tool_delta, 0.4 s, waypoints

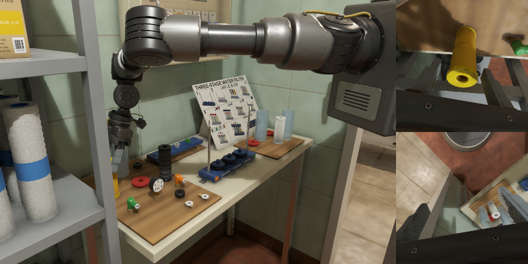R 576 58 966, 0 100 0, -95 0 -31, 110. L -260 372 751, -27 94 -21, 61 0 -79, 64. Base. Camera 481, 0 34 94, 100 -1 0

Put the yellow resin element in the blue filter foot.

L500501500500500500471 B500500500
